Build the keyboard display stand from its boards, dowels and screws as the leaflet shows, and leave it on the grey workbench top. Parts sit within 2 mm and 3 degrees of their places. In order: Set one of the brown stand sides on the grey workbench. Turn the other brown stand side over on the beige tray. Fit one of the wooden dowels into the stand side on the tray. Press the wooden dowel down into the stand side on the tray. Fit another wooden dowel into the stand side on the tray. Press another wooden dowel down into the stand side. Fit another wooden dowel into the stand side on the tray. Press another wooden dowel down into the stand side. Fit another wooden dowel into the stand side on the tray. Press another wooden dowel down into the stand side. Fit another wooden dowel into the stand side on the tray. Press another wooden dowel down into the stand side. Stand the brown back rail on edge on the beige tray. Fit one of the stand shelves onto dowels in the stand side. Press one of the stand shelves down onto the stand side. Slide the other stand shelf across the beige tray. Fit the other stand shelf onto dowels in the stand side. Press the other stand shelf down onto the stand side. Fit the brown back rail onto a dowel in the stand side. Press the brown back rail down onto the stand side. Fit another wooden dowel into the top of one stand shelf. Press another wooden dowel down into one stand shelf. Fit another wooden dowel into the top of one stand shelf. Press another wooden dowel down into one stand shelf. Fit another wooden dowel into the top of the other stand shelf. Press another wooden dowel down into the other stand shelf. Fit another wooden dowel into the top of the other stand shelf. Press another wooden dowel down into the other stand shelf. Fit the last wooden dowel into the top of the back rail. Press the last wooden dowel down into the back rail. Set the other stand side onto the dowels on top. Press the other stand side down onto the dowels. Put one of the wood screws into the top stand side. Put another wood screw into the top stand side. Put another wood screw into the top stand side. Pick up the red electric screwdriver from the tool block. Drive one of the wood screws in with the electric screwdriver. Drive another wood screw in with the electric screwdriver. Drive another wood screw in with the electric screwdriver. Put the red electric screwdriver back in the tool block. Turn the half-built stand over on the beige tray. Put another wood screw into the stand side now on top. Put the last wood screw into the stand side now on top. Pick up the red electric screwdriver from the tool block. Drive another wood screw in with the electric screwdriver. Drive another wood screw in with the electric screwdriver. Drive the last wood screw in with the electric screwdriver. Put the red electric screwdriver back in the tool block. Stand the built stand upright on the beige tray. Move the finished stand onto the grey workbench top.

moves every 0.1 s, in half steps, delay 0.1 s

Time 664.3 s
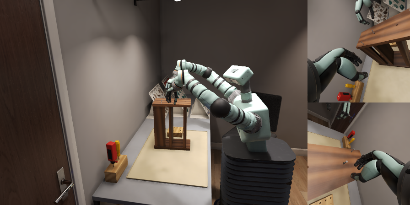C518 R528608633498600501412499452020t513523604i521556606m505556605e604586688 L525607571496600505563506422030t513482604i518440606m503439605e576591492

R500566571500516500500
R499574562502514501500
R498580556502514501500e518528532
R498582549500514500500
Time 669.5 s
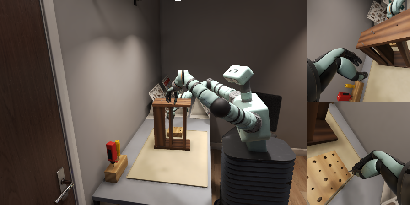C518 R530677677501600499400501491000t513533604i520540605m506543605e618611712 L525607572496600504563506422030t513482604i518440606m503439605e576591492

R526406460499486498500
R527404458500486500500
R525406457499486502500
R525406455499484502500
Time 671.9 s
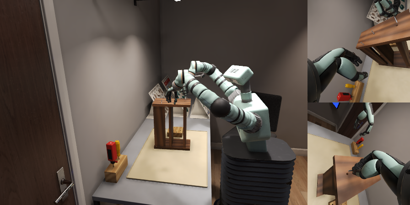C518 R551608616499600500417500445000t513534604i520540605m506543605e611580689 L525607572496600504563506422030t513482604i518440606m503439605e576591493

R501502504
R500504508
R500506508
R500506506
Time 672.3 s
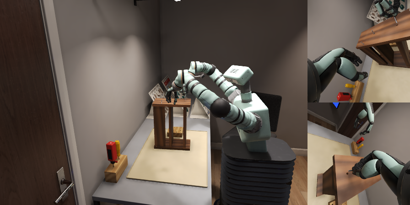C518 R550610617500600500417500445000t513534604i520540605m506543605e611581690 L525607571496600505563506422030t513482604i518440606m503439605e576591493

R501506504
R501504504
hold
hold
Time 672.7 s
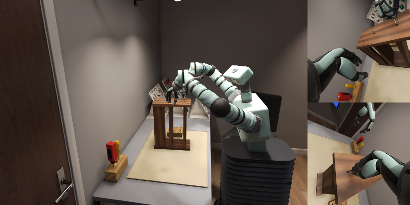C518 R550611618500600500417500445000t513534604i520540605m506543605e611582691 L525607571496600505563506422030t513482604i518440606m503439605e576591493

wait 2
R504498501
R504502501
R504506501
R504506499
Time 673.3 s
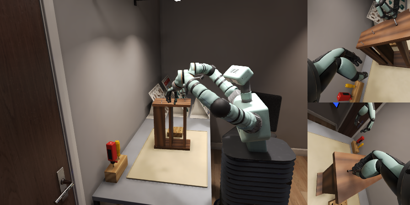C518 R550612618499600500417500445000t513534604i520540605m506543605e611582691 L525607571496600505563506422030t513482604i518440606m503439605e576591493

R503506497
R504506495
R506506495
R506508495
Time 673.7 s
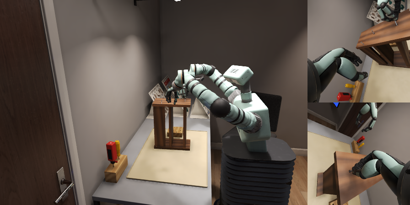C518 R550614617500600500417500445000t513534604i520540605m506543605e610583691 L525607571496600504563506422030t513482604i518440606m503439605e576591493

R506508495
Rt500499500i500503500m500502500
Rt500493501i501509501m500509501
Rt500490501i501514501m500512501
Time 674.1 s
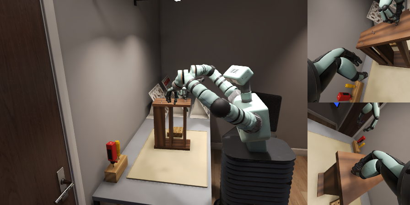C518 R551616616499600500417500445000t513533604i520541605m506543604e610583691 L525607571496600504563506422030t513482604i518440606m503439605e576591493

Rt500491500i501514500m500512500
Rt500494500i499509500m500507500
Ri499504500
hold
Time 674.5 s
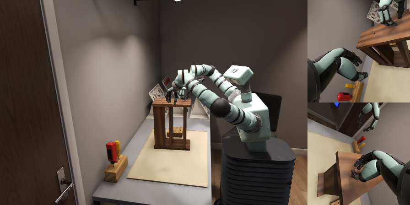C518 R551616616500600500417500445021t513523605i520556606m506556605e610583691 L525607571496600505563506422030t513482604i518440606m503439605e576591493

Rm500499500
Ri500499500
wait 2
R502482501
R502466501
R504454501
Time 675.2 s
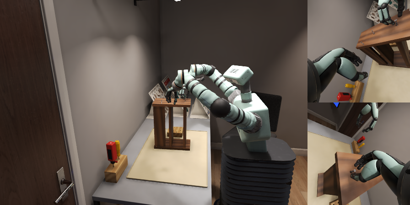C518 R550612616500600500417500445020t513523605i520555606m506555605e610582690 L525607572496600504563506422030t513482604i518440606m503439605e576591493

R504444501
R502432499
R502428499
R504454501
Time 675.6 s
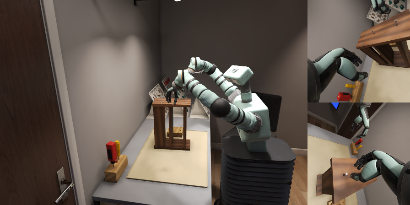C518 R551599616500600500417500445020t513523605i520555606m506555605e611578687 L525607571496600504563506422030t513482604i518440606m503439605e576591493

R504484501500500500500
hold
hold
Rt500499500i500502500m500501500
Rt500492501i500510501m500506501
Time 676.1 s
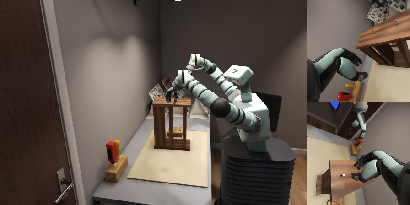C518 R551597616500600500417500445020t513523605i520556606m506555605e611577686 L525607572496600504563506422030t513482604i518440606m503439605e576591493

Rt500481501i499522501m499517502
Rt500472499i498527499m498527501
Rt500474497i498524497m498528499
Rt500483497
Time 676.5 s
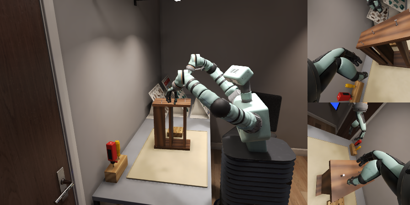C518 R551597616500600500417500445064t513502605i519580606m505576607e611577686 L525607571496600505563506422030t513482604i518440606m503439605e576591493

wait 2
Rt500499500
hold
R502496501t500503501i500497501m500497500 Lt499501500i500499500m500499500
R485500508506496508500t500501501i500498501m500498500e495500494 L510500493t499505500i500495500m500495500
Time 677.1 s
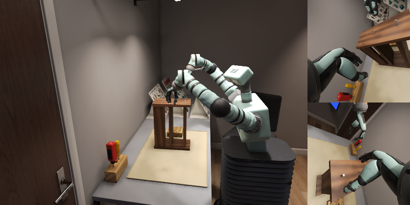C518 R551597616500600500417500445081t513490603i518589604m504589605e611577686 L525607571496600505563506422030t513482604i518440606m503439605e576591493

R461506518516490517500t500503501i500497501m500497500 L523506484t500501500i500499500m500499500
R448508520521486523500 L529510479t500506500i500494500m500495500
R446508522522484525500t500503501i500498501 L529510477t500501500i500499500m500499500
R445510524521486527500i500498500m500498500 L529508477t500506500i500494500m500494500
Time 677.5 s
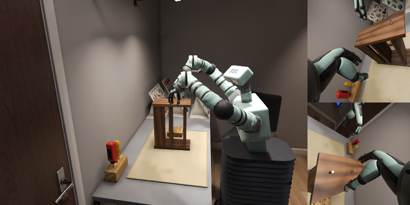C518 R541599620487598511422496438081t513492604i518586605m504586605e609579685 L529609568496600505563506422038t513486604i518435606m503435605e579592488

R447508524521486527500t500503500 L529508479t500501500i500499500m500498500
R449508525522484525500t500503500i500499500m500499500 L530508482t500506500i500495500m500495500
R447510524522484525500t500504501i500499501m500499501 L531510480t500502500i500499500m500499500
R445510524521486527500t500502500i500497500m500496500 L529510479499500498500t500506500i500494500m500495500
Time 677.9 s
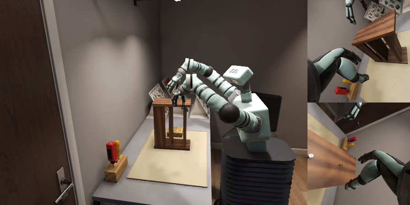C518 R526601627463590526432493427076t513496605i518584606m504585605e603585686 L536613562496600505563506422047t512491604i518431606m503430605e585595481

R447510524521486527500t500503500i500497500m500499500 L529510479t500502500i500499500m500499500
R447510526522486525500t500498499i500502499 L529510479t500505500i500494500m500495500
R447510526520486525500t500501500i500499500m500497500e484524504 L529508479t500509500i500491500m500491500
R447510524520486525500t500502500m500498500 L531508478t500514500i500485500m500485500
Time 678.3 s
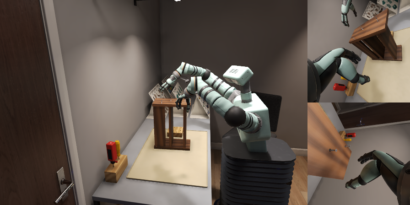C518 R514603632447578533441494420073t513498605i518583605m504583605e600589686 L541615558497600504563505422055t512494604i518427606m503427606e589596477

R449510525521484527500t500501500i500499500m500499500 L531508478t500515499i500486499m501485500
R447512526521484527500t500501500m499500500 L529510479
R447512526522486525500t500503500i500499500m500499500 L528510481
R463508519516490517500t500500499 L520504487
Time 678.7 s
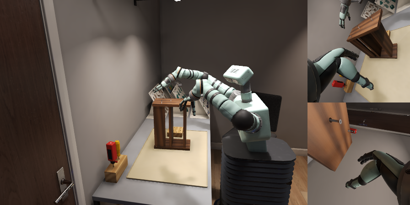C518 R499606638427557537453498412069t513500605i518581606m503581605e596597688 L548618552497600504563505422081t512510603i518412605m504411606e597599471

R490500507506496508500t500503500
R501496502t500498500m500499500
L504498501
hold
